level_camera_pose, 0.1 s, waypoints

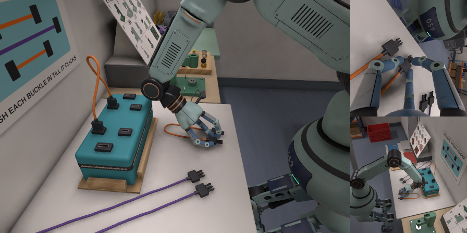R 122 475 512, 72 66 -21, 7 -38 -92, 23, tips 0 -21 147, 14 8 145, -18 13 147. Base. Camera 499, 0 61 80, 100 0 0
R531619378572566479507462408023t500500500i500500500m500500500 B500500500

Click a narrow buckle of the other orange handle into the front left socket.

R531612378572566479507463408000t500514493i489494493m513484491 B499500500
